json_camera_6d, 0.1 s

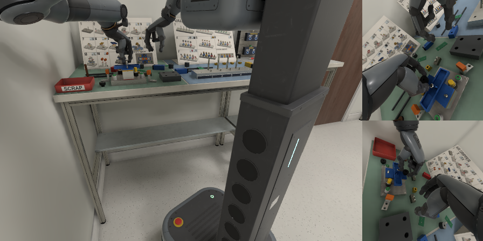R -119 -337 858, -1 88 48, -92 -20 34, 36, tips 17 20 124, 26 73 125, 6 73 125, -13 40 66. L -252 -276 836, -1 88 48, -21 46 -86, 9, tips 17 -29 123, 25 -66 125, 6 -44 74, -13 -40 66. Base. Camera 1104, 1 -88 -48
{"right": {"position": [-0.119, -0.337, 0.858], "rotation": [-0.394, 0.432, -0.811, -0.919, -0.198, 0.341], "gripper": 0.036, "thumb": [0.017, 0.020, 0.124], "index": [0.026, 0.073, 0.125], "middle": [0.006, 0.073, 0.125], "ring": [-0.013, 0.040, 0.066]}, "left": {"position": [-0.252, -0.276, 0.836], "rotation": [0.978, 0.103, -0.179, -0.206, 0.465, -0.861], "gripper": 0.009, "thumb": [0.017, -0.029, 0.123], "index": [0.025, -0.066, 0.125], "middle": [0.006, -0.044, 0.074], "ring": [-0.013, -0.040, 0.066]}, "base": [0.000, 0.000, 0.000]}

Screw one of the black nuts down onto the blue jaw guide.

{"right": {"position": [-0.119, -0.337, 0.858], "rotation": [-0.394, 0.433, -0.811, -0.919, -0.197, 0.341], "gripper": 0.037, "thumb": [0.017, 0.021, 0.124], "index": [0.026, 0.073, 0.125], "middle": [0.006, 0.074, 0.125], "ring": [-0.013, 0.040, 0.066]}, "left": {"position": [-0.253, -0.276, 0.837], "rotation": [0.803, 0.288, -0.521, -0.595, 0.377, -0.709], "gripper": 0.000, "thumb": [0.018, -0.037, 0.121], "index": [0.024, -0.055, 0.122], "middle": [0.006, -0.044, 0.071], "ring": [-0.013, -0.040, 0.063]}, "base": [0.000, 0.000, -0.001]}
